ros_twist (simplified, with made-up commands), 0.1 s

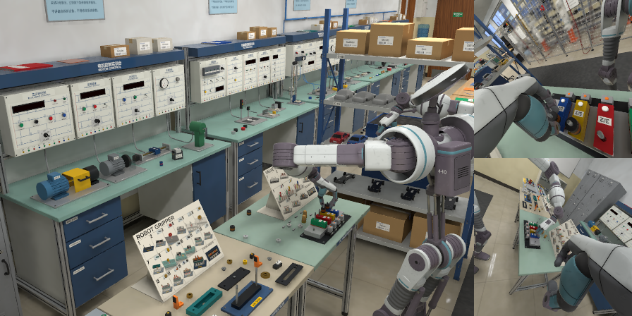R 597 -401 383, 0 0 -100, 17 99 0, 22, tips 24 29 133, 25 88 135, 9 54 92. L 555 70 90, 0 0 -100, 36 93 0, 17, tips 21 -39 153, 34 -76 154, 8 -75 154. Base. Camera -1105 1653 1169, 81 -49 -34, -52 -86 0

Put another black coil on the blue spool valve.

right_twist: {linear: {x: 0.000, y: 0.000, z: 0.000}, angular: {x: 0.00, y: 0.00, z: 0.00}}
right_gripper: {position: 0.022}
right_thumb: {thumb_x: 0.000, thumb_y: 0.000, thumb_z: 0.000}
right_index: {index_x: 0.000, index_y: 0.000, index_z: 0.000}
right_middle: {middle_x: 0.000, middle_y: 0.000, middle_z: 0.000}
left_twist: {linear: {x: 0.002, y: 0.004, z: 0.002}, angular: {x: 0.00, y: 0.00, z: 0.00}}
left_gripper: {position: 0.002}
left_thumb: {thumb_x: -0.011, thumb_y: 0.108, thumb_z: 0.037}
left_index: {index_x: 0.010, index_y: -0.052, index_z: 0.020}
left_middle: {middle_x: 0.002, middle_y: -0.049, middle_z: 0.023}
cmd_vel: {linear: {x: 0.000, y: 0.000}, angular: {z: 0.00}}
